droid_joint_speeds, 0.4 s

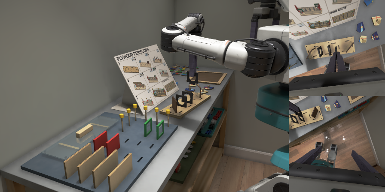R joints 111 40 -68 111 -59 115 -98, 336 -163 295, 0 0 -100, 0 -100 0, 128. L joints 98 25 -84 83 -84 100 81, 505 111 155, -1 0 -100, 37 -93 -1, 5. Torso joints 255. Base. Camera -465 907 483, 83 -45 -34, -48 -88 -2

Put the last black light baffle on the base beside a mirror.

[0.00, 0.01, 0.00, 0.00, 0.00, 0.00, 0.00, 0.00, -0.07, -0.08, -0.04, -0.06, -0.06, -0.08, 0.07, 1.00, 0.000, 0.000, 0.000, 0.000]
